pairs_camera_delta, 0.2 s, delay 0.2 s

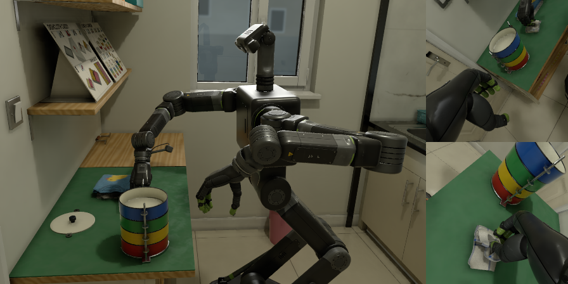R -258 215 1407, -4 91 42, 7 42 -90, 0, tips 16 45 122, 21 57 125, 4 53 124, -12 50 121, -28 52 109. L 20 171 949, -4 95 31, 92 15 -35, 50, tips 15 -15 125, 21 -79 126, 4 -80 125, -13 -79 122, -27 -82 109. Base. Camera 700, 3 -95 -31

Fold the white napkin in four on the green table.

R: position x=-1 y=-15 z=-1 rotation rx=+1.5 ry=+0.0 rz=+0.2 grip=+1 thumb thumb_x=+3 thumb_y=+21 thumb_z=-11 index index_x=-1 index_y=-17 index_z=-7 middle middle_x=+1 middle_y=-5 middle_z=-2 ring ring_x=+0 ring_y=+0 ring_z=+0 little little_x=+0 little_y=+0 little_z=+0 | L: position x=+0 y=+0 z=+0 grip=+1 thumb thumb_x=+0 thumb_y=+0 thumb_z=+0 index index_x=+0 index_y=+0 index_z=+0 middle middle_x=+0 middle_y=+0 middle_z=+0 ring ring_x=+0 ring_y=+0 ring_z=+0 little little_x=+0 little_y=+1 little_z=+0 | base forward=+0 left=+0 turn_left=+0.0
